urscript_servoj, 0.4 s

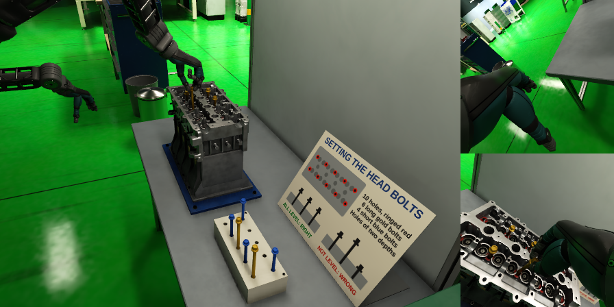R joints -42 133 8 102 66 -48 107, 555 -499 353, 1 -5 -100, 64 -76 5, 4, tips 15 37 125, 24 57 125, 7 56 126, -10 43 56. L joints 40 12 -64 80 9 -70 62, 576 -4 163, 0 0 -100, -100 0 0, 96, tips 15 12 123, 21 -106 124, 4 -106 125, -13 -107 122. Torso joints 449. Camera -445 -968 782, 80 26 -54, 31 -95 0
servoj([-0.7281, 2.3223, 0.1368, 1.7816, 1.1524, -0.8346, 1.8724]) # right
rq_move(244) # right
set_thumb([0.015, 0.037, 0.125]) # right
set_index([0.024, 0.057, 0.125]) # right
set_middle([0.007, 0.056, 0.126]) # right
set_ring([-0.010, 0.043, 0.056]) # right
servoj([0.6987, 0.2154, -1.1239, 1.3893, 0.1493, -1.2215, 1.0787]) # left
rq_move(0) # left
set_thumb([0.015, 0.012, 0.123]) # left
set_index([0.021, -0.106, 0.124]) # left
set_middle([0.004, -0.106, 0.125]) # left
set_ring([-0.013, -0.107, 0.122]) # left
set_torso([0.449])

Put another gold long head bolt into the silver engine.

servoj([-0.7679, 2.3192, 0.1461, 1.7750, 1.1167, -0.8265, 1.9092]) # right
rq_move(255) # right
set_thumb([0.016, 0.049, 0.121]) # right
set_index([0.022, 0.050, 0.123]) # right
set_middle([0.006, 0.046, 0.121]) # right
set_ring([-0.010, 0.043, 0.055]) # right
